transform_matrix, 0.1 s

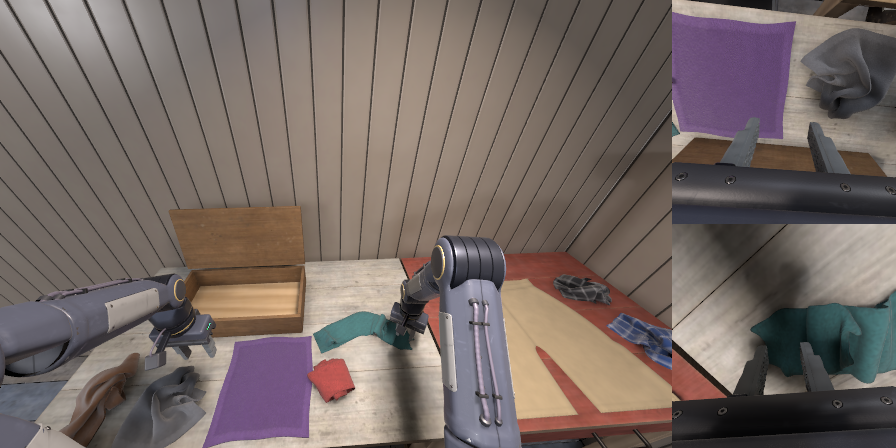R 477 -280 35, -1 -3 -100, 55 84 -3, 33. L 368 309 221, 0 -1 -100, 0 100 -1, 51. Base. Camera 61 -7 796, 83 -6 -56, -8 -100 0
right matrix: -0.837 0.546 -0.014 0.477 0.547 0.837 -0.026 -0.280 -0.002 -0.029 -1.000 0.035; gripper: 0.033
left matrix: -1.000 0.004 0.004 0.368 0.004 1.000 -0.007 0.309 -0.004 -0.007 -1.000 0.221; gripper: 0.051
base: 0.000 0.000 0.000

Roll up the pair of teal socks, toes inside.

right matrix: -0.838 0.546 -0.005 0.477 0.546 0.838 -0.001 -0.280 0.003 -0.003 -1.000 0.023
left matrix: -1.000 0.004 0.004 0.368 0.004 1.000 -0.006 0.310 -0.004 -0.006 -1.000 0.221
